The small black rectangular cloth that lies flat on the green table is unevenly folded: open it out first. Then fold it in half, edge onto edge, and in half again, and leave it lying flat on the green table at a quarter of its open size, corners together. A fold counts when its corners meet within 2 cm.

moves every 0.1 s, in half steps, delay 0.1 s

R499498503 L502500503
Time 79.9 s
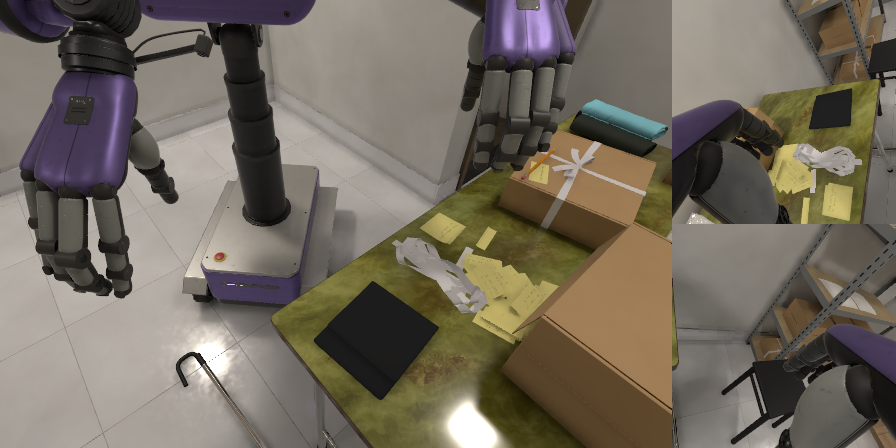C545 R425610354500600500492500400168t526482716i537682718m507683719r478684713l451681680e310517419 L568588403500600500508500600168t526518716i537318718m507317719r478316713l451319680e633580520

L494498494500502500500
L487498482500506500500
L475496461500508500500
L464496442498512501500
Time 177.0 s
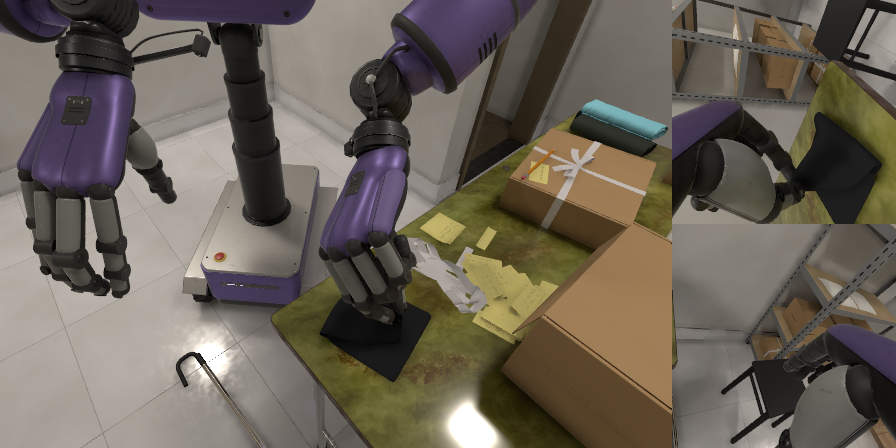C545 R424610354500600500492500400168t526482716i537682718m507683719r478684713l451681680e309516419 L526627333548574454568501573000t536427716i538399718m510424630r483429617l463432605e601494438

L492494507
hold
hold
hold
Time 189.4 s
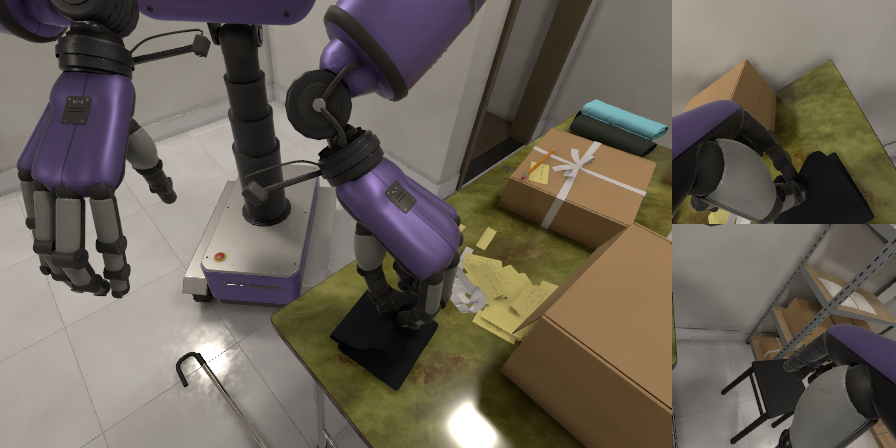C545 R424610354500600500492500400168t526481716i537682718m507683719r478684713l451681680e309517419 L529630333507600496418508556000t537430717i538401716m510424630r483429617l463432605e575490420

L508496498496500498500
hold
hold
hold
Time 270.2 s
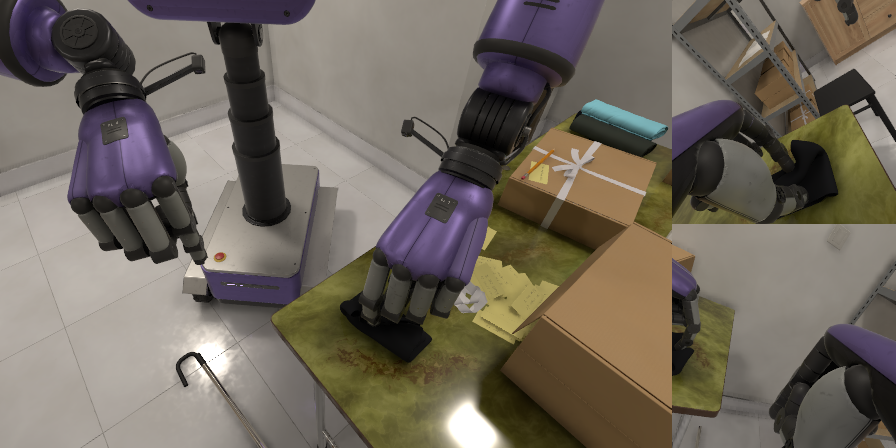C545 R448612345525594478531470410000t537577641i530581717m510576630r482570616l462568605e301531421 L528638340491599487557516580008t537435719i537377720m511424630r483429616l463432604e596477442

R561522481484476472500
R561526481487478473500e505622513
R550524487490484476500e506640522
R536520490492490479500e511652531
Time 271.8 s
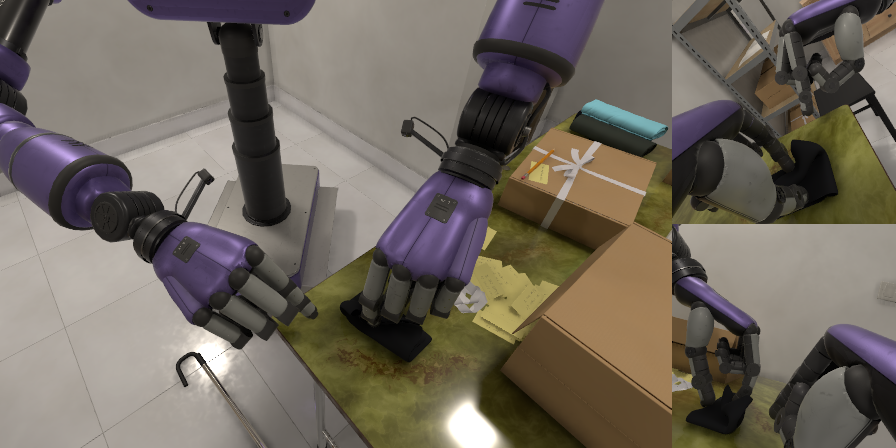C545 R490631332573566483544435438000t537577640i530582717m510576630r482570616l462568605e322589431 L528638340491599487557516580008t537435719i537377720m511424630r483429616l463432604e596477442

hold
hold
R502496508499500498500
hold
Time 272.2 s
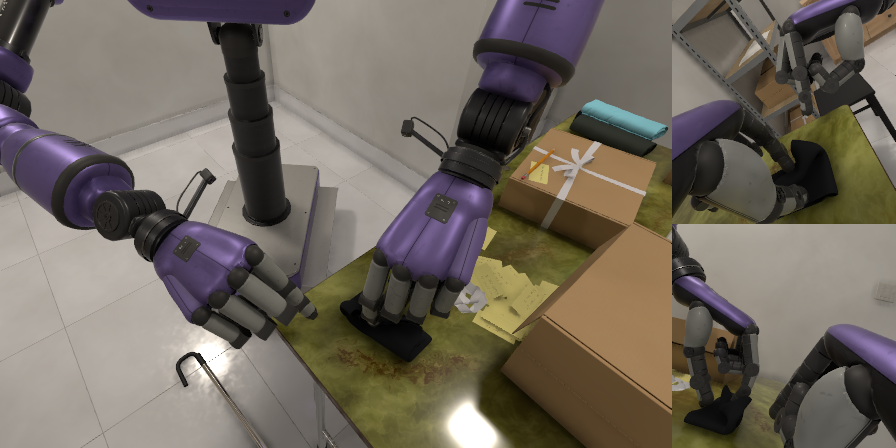C545 R490631331573566482543435438000t537577640i530582717m510576630r482570616l462568605e322591432 L528638340491599487557515580008t537435719i537377720m511424630r483429616l463432604e596477442

hold
hold
hold
Lt501491498
hold
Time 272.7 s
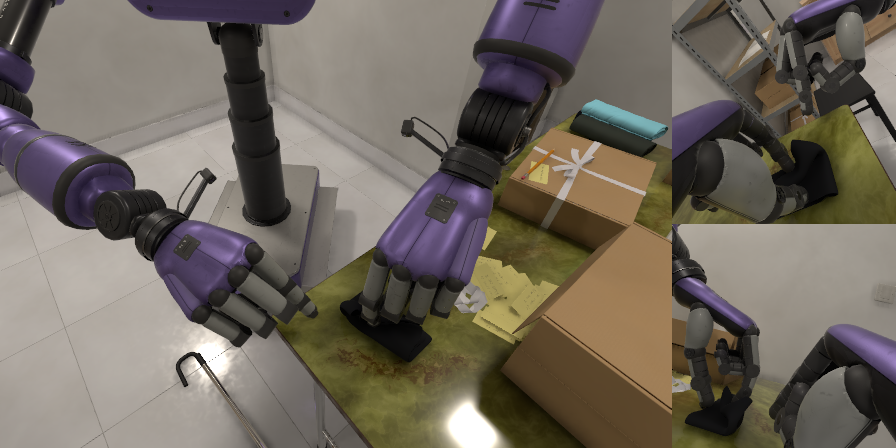C545 R490631332573566481543434438000t537577640i530582717m510576630r482570616l462568605e322591432 L528638340491599487557516580008t537435719i537377720m511424630r483429616l463432604e596477442

hold
hold
hold
hold
hold
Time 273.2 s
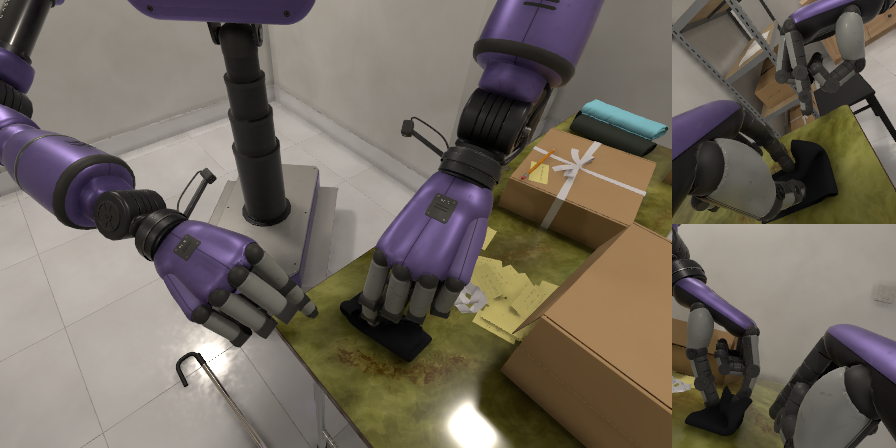C545 R490631332573566481543434438000t537577640i530582717m510576630r482570616l462568605e322591432 L528638340491599487557516580000t538426717i537377720m511424630r483429616l463432604e596477442

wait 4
L494498506
hold
hold
hold
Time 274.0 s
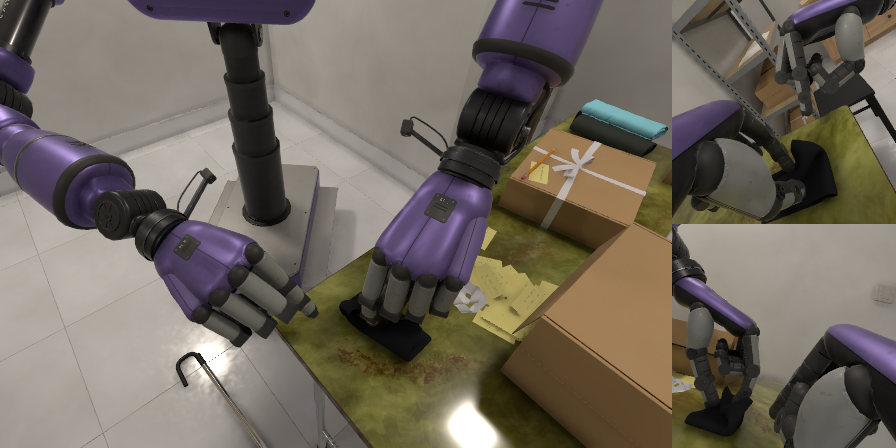C545 R490631332573566481543434438000t537577640i530582717m510576630r482570616l462568605e322591432 L527638340491599487557516580000t538426717i537377720m511424630r483429616l463432604e595476442

hold
R510502501 L497502506495500503500
R521506499 L500504507488500507500
R532512500 L501510509480500514500
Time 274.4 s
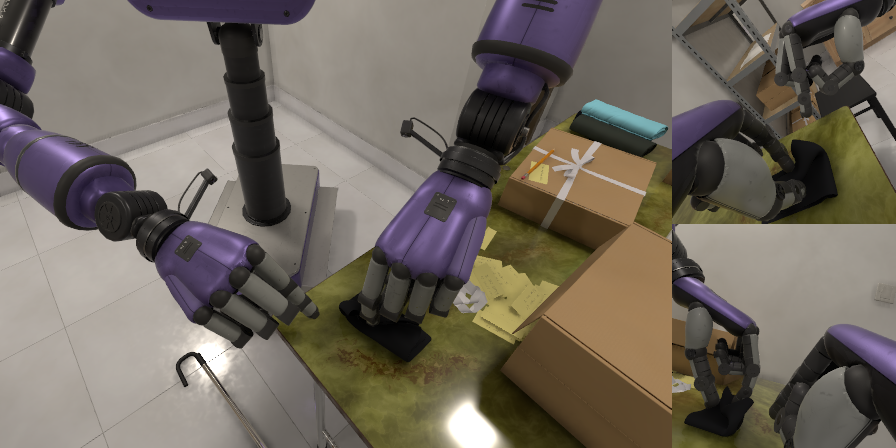C545 R491631331573565482543434438000t537577640i530582717m510576630r482570616l462568605e322591432 L527638340490598485557518580000t538426717i537377720m511424630r483429616l463432604e595476442

R537514497 L501514509476500519500
R540516497 L504518511474500520500
R539514500 L503516510474500520500
R528508509 L502512508480500517500
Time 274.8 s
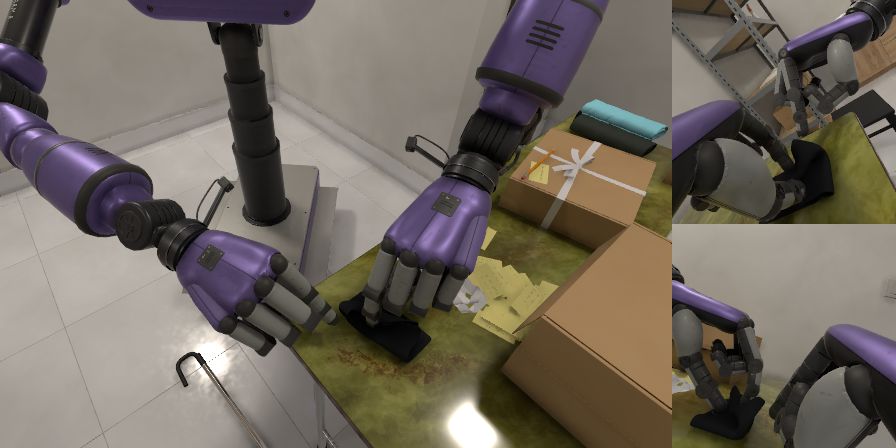C545 R499635330573566482544435438000t537577640i530582717m510576630r482570616l462568605e331591431 L527640340478592467554539575000t538425716i537377720m511424630r483429616l463432604e604486445

R518502515 L501510506487500513500
R507498512 L500506504493500509500
L500504504
R500500504
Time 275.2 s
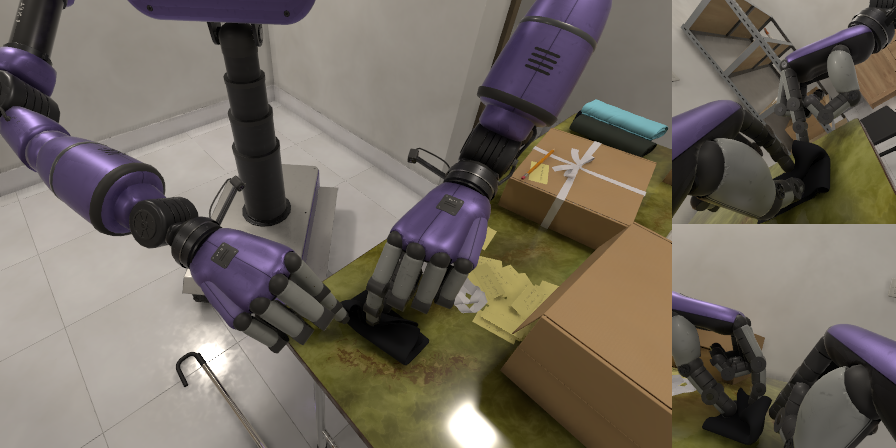C545 R503635332573566481543435438000t537577640i530582717m510576630r482570616l462568605e335594432 L527641340471587459550550571000t538423715i537377720m511424630r483429616l463432604e612497448

hold
hold
R505498509
R510498513
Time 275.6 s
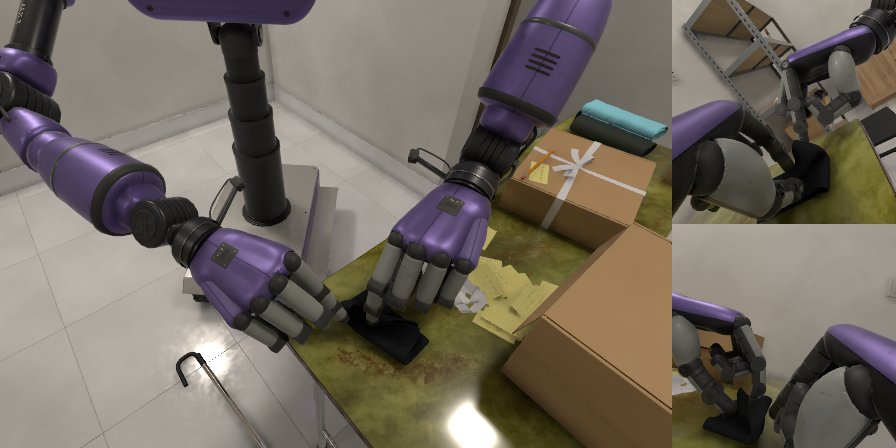C545 R503635332573566481543434438000t537577640i530582717m510576630r482570616l462568605e335595433 L527641340471587459550550571000t538422715i537377720m511424630r483429616l463432604e612498448

R514496520
R516496523
R517496525
R516498523
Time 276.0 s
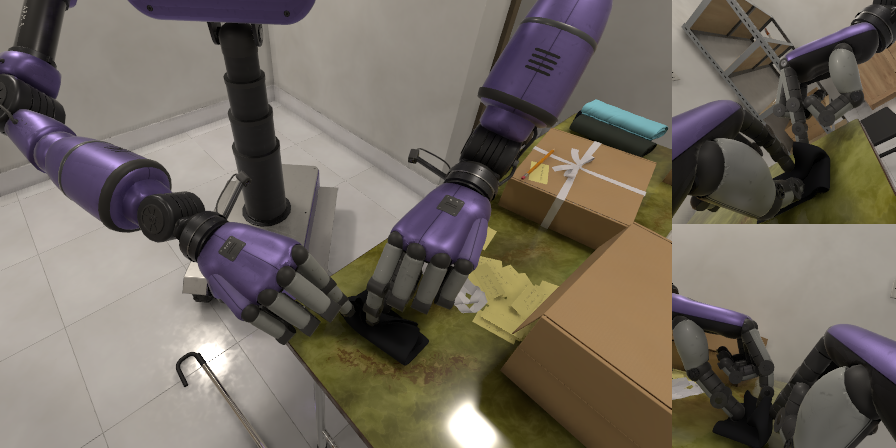C545 R506635335573566481543435438000t537577640i530582717m510576630r482570616l462568605e336597434 L527641340471587459550550571000t538422715i537377720m511424630r483429616l463432604e612498448

R514498520
R509498516e517504502
R506498510e515500498
Re512490493
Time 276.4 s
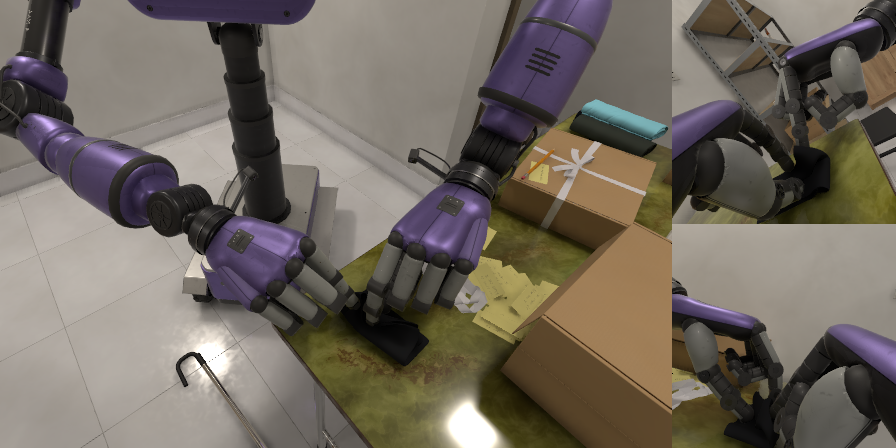C545 R508635338573566481543435438000t537577640i530582717m510576630r482570616l462568605e337601436 L527641340471587459550550571000t538422715i537377720m511424630r483429616l463432604e612498448

hold
R501500506
hold
hold
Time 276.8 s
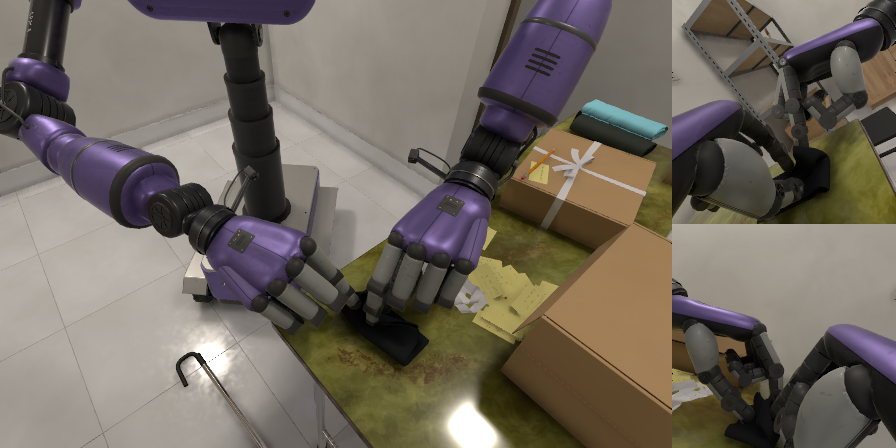C545 R508634338573566481543434438000t537577640i530582717m510576630r482570616l462568605e338602437 L527641340471587459550550571000t538422715i537377720m511424630r483429616l463432604e612498448

hold
R501500506
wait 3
Li499490501
hold
Li499491501
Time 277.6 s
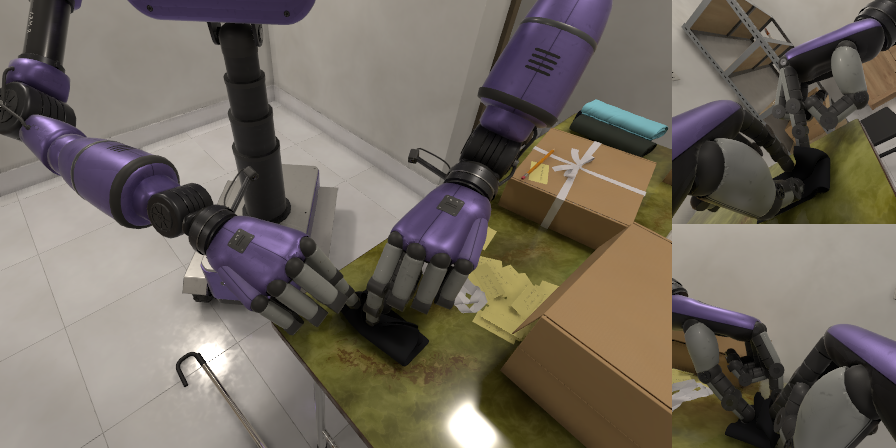C545 R508635339573566481543434438000t537577640i530582717m510576630r482570616l462568605e338602437 L527641340471587459550550571000t538422715i537375720m511424630r483429616l463432604e612498448

Li500492500
Li500492500
Li500493499
Li500493499
